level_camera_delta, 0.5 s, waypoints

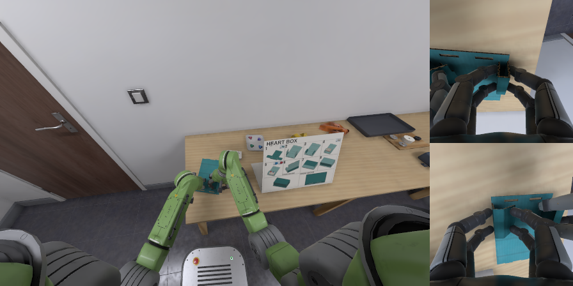R 15 739 336, -17 98 3, -97 -18 14, 30, tips 18 -23 147, 18 23 146, -18 23 147, -18 -23 146. L -99 750 351, 4 91 42, -100 0 9, 13, tips 18 17 145, 18 -12 146, -18 -14 146, -18 15 146. Base. Head -3 49. Camera 776, 0 76 65, 100 0 0

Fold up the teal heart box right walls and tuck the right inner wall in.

R499505501498500486499t500500499i500500500m500500499r500501500 L500500500500499500487t500491497i500514494m500519492r500479491 B500500500
